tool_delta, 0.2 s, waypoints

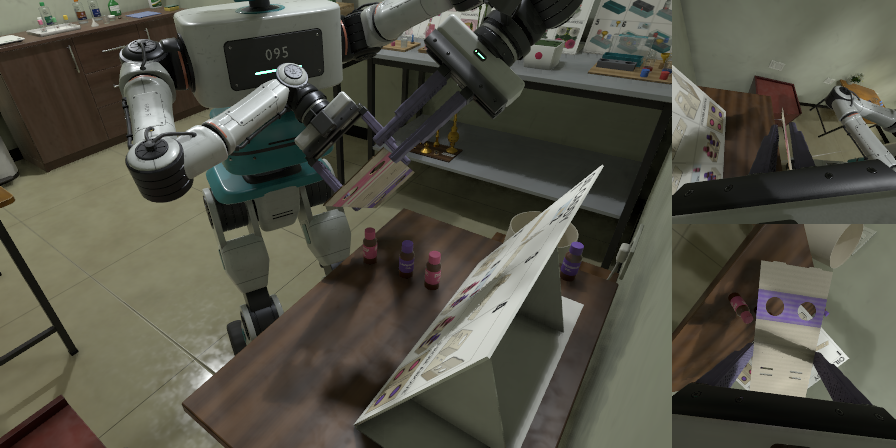R 59 402 698, 62 54 -57, 74 -64 20, 111. L 61 258 544, -75 64 -20, -62 -55 57, 21. Camera 582, -3 58 82, 100 5 0

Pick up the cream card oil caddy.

R501499500500500500490 L500501513501500499479
